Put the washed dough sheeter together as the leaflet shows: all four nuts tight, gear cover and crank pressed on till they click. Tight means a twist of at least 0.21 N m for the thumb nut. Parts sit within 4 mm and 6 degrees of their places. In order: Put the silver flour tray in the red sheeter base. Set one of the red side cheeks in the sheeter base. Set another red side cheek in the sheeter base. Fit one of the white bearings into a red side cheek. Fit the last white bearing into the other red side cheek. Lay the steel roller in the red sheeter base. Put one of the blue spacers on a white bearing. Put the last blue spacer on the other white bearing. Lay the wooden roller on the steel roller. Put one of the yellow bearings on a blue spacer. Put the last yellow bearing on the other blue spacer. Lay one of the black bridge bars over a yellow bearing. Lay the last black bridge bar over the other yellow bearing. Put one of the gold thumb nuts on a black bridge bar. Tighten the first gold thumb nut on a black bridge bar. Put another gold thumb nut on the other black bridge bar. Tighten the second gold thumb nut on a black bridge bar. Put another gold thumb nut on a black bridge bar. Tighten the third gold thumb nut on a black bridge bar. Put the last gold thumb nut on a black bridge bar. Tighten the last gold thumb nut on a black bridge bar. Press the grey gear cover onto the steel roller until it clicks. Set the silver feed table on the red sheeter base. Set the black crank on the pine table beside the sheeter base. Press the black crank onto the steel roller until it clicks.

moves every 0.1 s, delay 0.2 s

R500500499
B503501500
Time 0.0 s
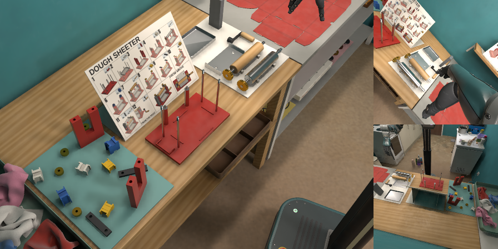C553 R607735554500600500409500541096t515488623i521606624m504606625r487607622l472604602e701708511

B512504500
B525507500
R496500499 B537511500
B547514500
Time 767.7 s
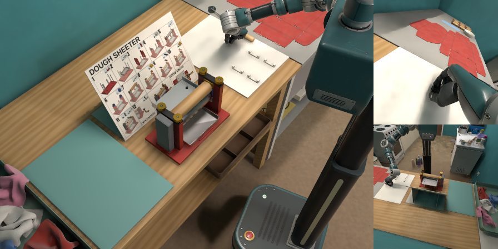C553 R544800594483597515565500576009t515530624i515563625m506544573r490540565l479539559e611719557

Rt504535483m500500497
Rm500500497r500500497l500500498
Rm500500497r500500497l500500498
hold
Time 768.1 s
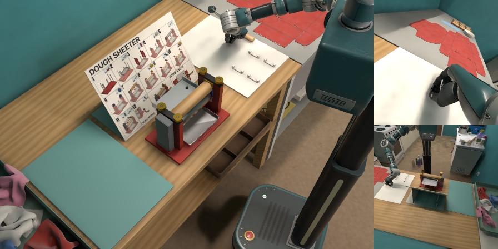C553 R544799594483597515565500576007t515531624i515562625m507544569r490540561l479540555e611719557

Rm500500497r500501497l500501498
hold
R501497498m500500497l500501499
R501490497
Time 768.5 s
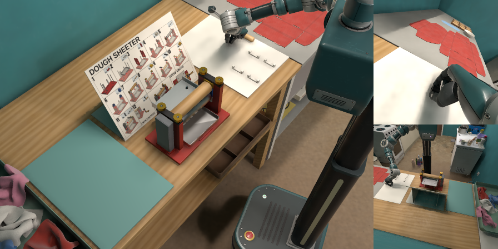C553 R544799594483597515565500576007t515531624i515562625m507544566r490541558l479540552e611719557

R501479498m500501498r500501499l500501499
R501470498t504535483i507465481e506485508
R500470494500498500500t504527486i506474484r500501499
R499472486500493500500
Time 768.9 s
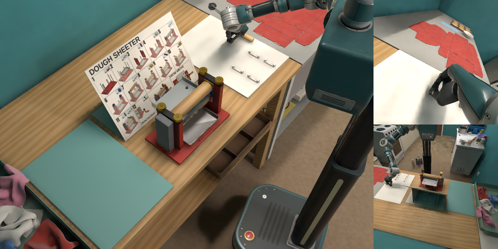C553 R544794594483597515565500576000t516541621i517552623m507544563r490541557l479542551e612717559

R498480477500488500500
R496488471500485500500
R495494468500483500500
R496496467500482500500
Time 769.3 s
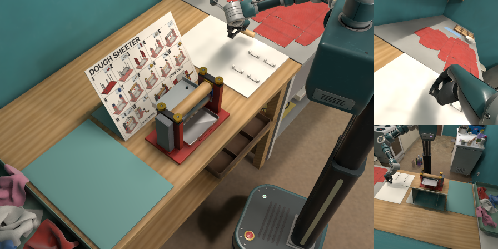C553 R544785589481597513558500581000t517542621i517552623m507545563r490542556l478542551e617712561

R497497466500482499500
R496496466500482500500
R495494467500482500500
R497494467500482500500e506493503
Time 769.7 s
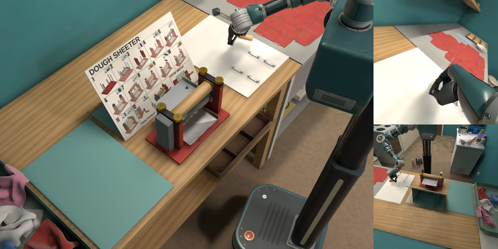C553 R542784576479597508537500593000t517542621i517552623m507545563r490542556l478542551e620710562

R497495466500482500500
R496495466500481500500
R496496466500482500500
R496495466500482500500
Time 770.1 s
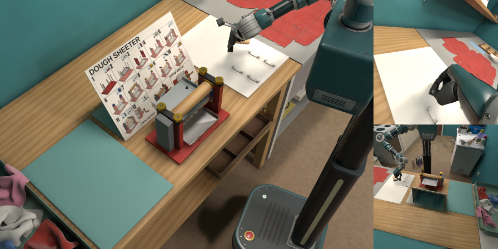C553 R541781561477597502509500600000t517542621i517552623m507545563r490542556l478542551e623709562

R495496466500482500500
R494497467500482500500
R494497466500482500500
R495496466500482500500
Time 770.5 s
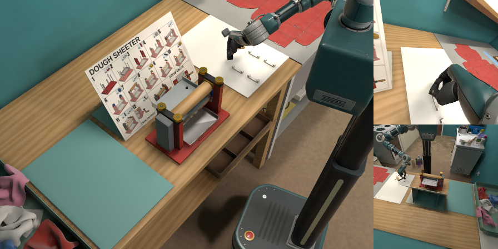C553 R539780549478597497487500599000t517542621i517552623m507545563r490542556l478542551e624709562

R495497467500482500500e498498501
R494499469500482500500
R492500470500482500500
R492501468500481500500
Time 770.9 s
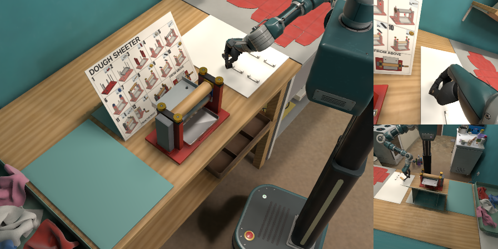C553 R537779535480597491460500592000t517542621i517552623m507545563r490542556l478542551e623710562

R491501469500481501500
R491502470500482501500
R490502473500484500500
R489502475500487500500
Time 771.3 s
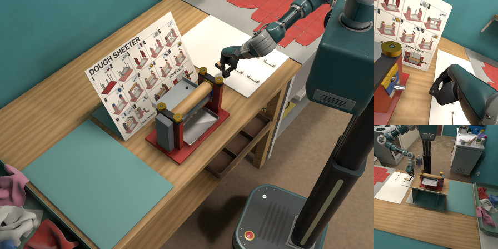C553 R534780522482597486437500578000t517542621i517552623m507545563r490542556l478542551e620712561

R488502478500491500500
R489501480e485508496
R491500486e487506497
R496499492
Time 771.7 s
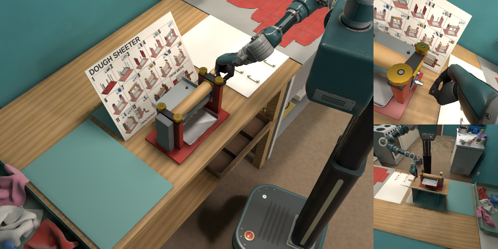C553 R530781514485597483426500567000t517542621i517552623m507545563r490542556l478542551e616715559

R499499497
R501499499
hold
hold
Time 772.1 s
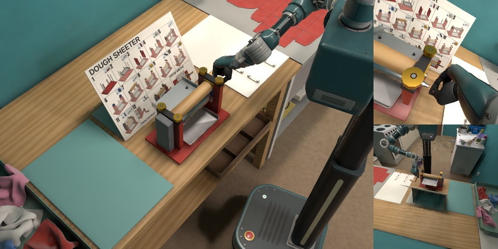C553 R528781510485597483425500567000t517542621i517552623m507545563r490542556l478542551e612717558

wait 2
R502501497
R504503495
R507506493
R510507491
R512509489
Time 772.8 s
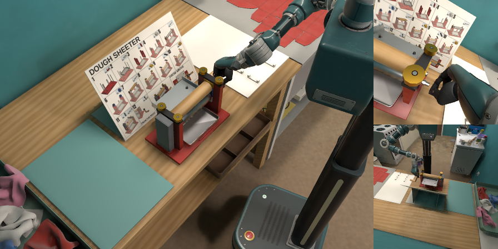C553 R528782510485597483426500567000t517542621i517552623m507545563r490542556l478542551e613718558

R513510487
R513511486
R513511486
R514511486
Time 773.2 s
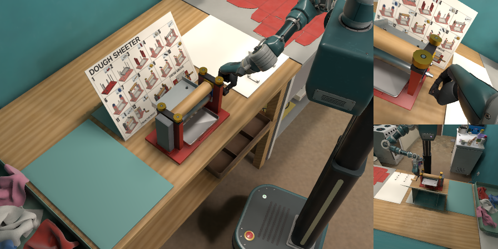C553 R533786505485597483426500567000t517542621i517552623m507545563r490542556l478542551e614720557

R514511487
R514510487e504505497
R514508487e503504497
R513506488
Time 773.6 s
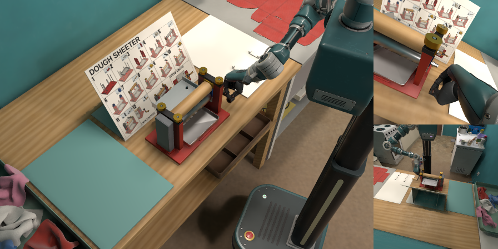C553 R538790501485597483426500567000t517542621i517552623m507545563r490542556l478542551e617724554

R512506489
R510504491
R507503492
hold
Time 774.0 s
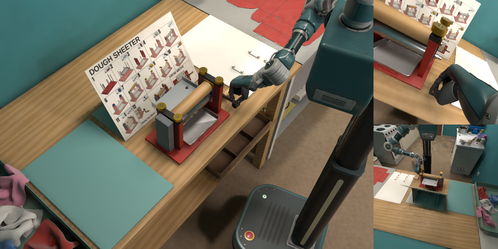C553 R544793496485597483426500567000t517542621i517552623m507545563r490542556l478542551e618726553

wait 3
R501499499
R501500499
R501501499
R501503499
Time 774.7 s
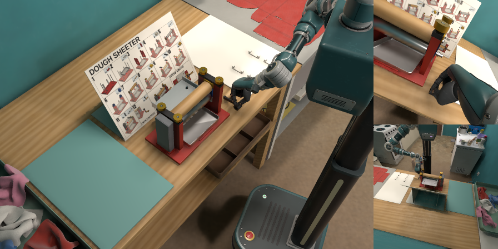C553 R545794495485597483426500567000t517542621i517552623m507545563r490542556l478542551e618727552

hold
R501503498
R501503498
R501503499
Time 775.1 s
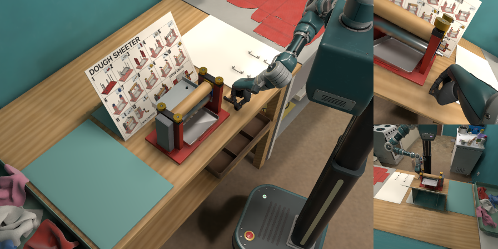C553 R545795495485597483426500567000t517542621i517552623m507545563r490542556l478542551e619727552

R500502499
R500502500
R500503499
R501503499
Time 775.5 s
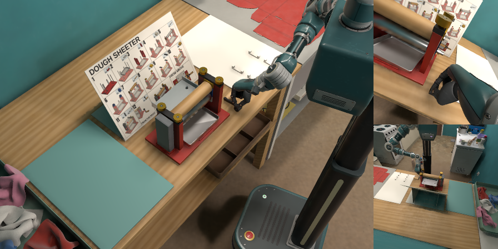C553 R545796495485597483426500567000t517542621i517552623m507545563r490542556l478542551e619728551

R501502499
R501502499
R501501499
hold
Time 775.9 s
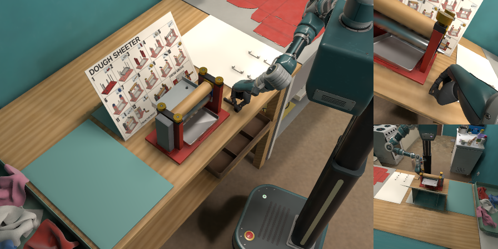C553 R545797495485597483426500567000t517542621i517552623m507545563r490542556l478542551e619728551

hold
Rt502522489i505476486m500500501r499501500l500500501
Rt500508497i502490495m500501503r499500503l501498502
Rt499491503i499508501m500499508r500498508l500499504
Rt498486503i498514502m499499509r500499506l500498505
Rt498483504i498515503
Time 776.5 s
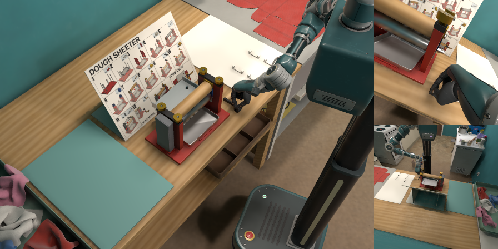C553 R545797495485597483425500567000t517542621i517552623m507545564r490542557l478541552e619728551

Rt499487502i499509502m500499504r500500502l500500502
Rt500491501i500502500m500500502r500500502l500500502
Rt500495500r500500502
Rt500498500r500500502l500500502
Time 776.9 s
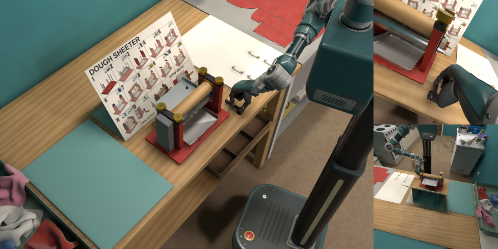C553 R545797495485597483426500567014t515526625i515567626m506544573r490541563l478539557e619728551

Rl501500501
Rt500501500r500499501l501500501
Rt500502500
Rt500503500
Rt500504500
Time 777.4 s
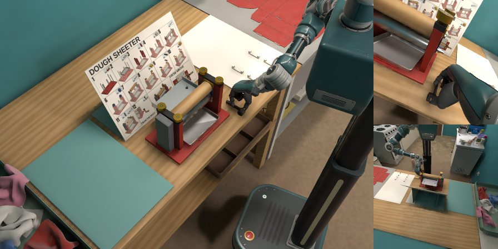C553 R545797495485597483426500567018t515522625i516566625m506544574r490540566l479539559e619728551

Rt501500500i499504501
R500497499i499504500
R500493500i499502500
R500487501t500493500i500506500
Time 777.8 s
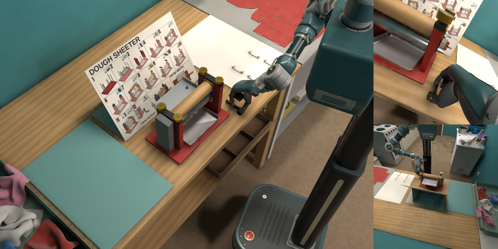C553 R545797495485597483426500567016t515525625i515568626m506544574r490540566l479539559e619728551

R501484502501500500500t500497499i500501500
R500483506503499498500t500492499i500506500
R499485512505499495500t500496499i500501500e494489509
R497486517507499493500t500493500i500506500e491487510
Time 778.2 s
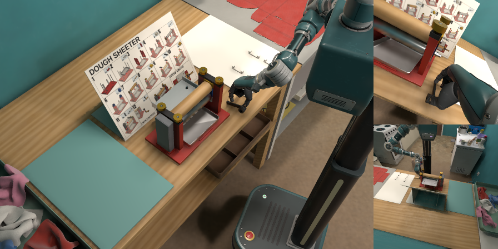C553 R545793496485597483426500567023t515521624i515572625m506544574r490540566l479539559e620726552

R496487519508499493500t500500501i500502500
R496488518507499494500t500495501i500507500
R496491517506499494500t500500501i500502500
R496493513505499495500t500495500i500507500
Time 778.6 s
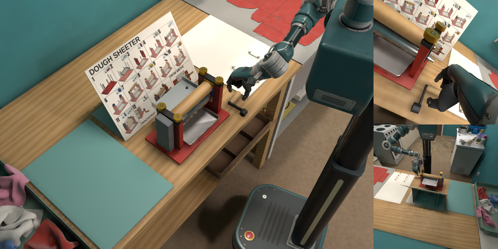C553 R544787504494600493424500565030t515515624i515577625m506544574r490540566l479539559e616722555

R496495510504499496500t500491500i500510500
R498497505503500498500t500486500i500514500
hold
hold
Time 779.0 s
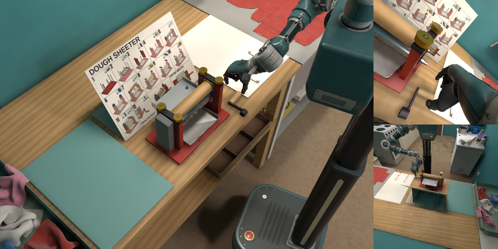C553 R543785509499600499424500565039t515510625i515585626m506544574r490540566l479539559e614720557

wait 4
R500500499
hold
hold
hold
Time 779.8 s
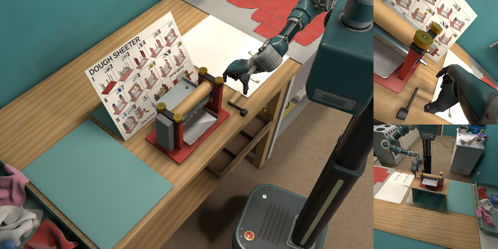C553 R543785510500600500424500565055t515499625i515594626m506544574r490540566l479539559e614720557

hold
Rt500498500i502503500m500500508
Rt500494500i505507500m499508529
Rt500491499i506509500m499534546
Rt500492498i506508499m500556539
Ri504504499m501551520
Rm501530503
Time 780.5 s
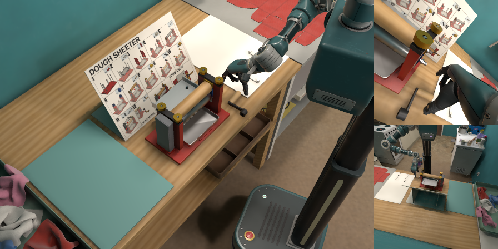C553 R543785510500600500424500565070t515493624i520602625m505553606r490540566l479539559e614720557

Rm501512499
hold
hold
hold
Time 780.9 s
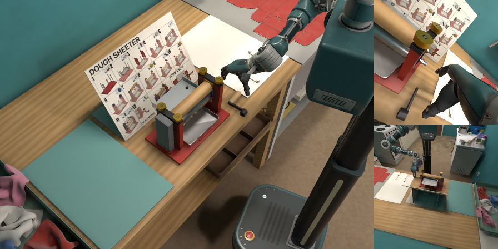C553 R543785510500600500424500565096t515488623i524606624m506605625r490540566l479539559e614720557

hold
R500503498500499500500t500504501i500496501m500495500
R500508497500498500500t500510503i500497501m500496501r500500499
R501513496500496500500t501524503i500491502m500490501r500500497l500500498
R501516495500496500500t500506500i500495500m500496500r500501500l500499500
R502519496500496500500t500505499i500491500m500492500r500500501l500500501
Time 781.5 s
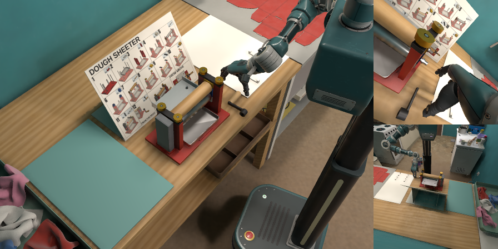C553 R542786510500600500423500564096t515492624i524603625m506603625r490540566l479539559e614720557

R502521496500496501500t500502498i500491499m500490499
R501520498500497501500t500508500i500490500m500488500
R500518498t500510500i500489500m500488500e498503499
R500513499t500506500i500493500m500492500
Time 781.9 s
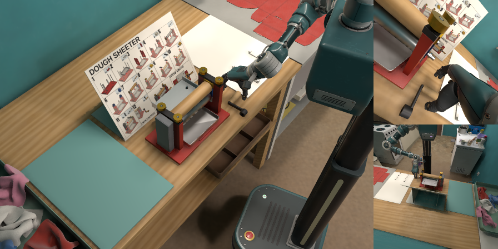C553 R543794508500600500419500559073t515504625i523592626m506593625r490540566l479539560e615722555

R500509499t500510499i500496500r500500498l500500499
R500504499t500499500r500501500l500499500
R500502498t500502500i500496500m500496500r500500501
Rt501512498i500492499m500492499r500500499l500500499
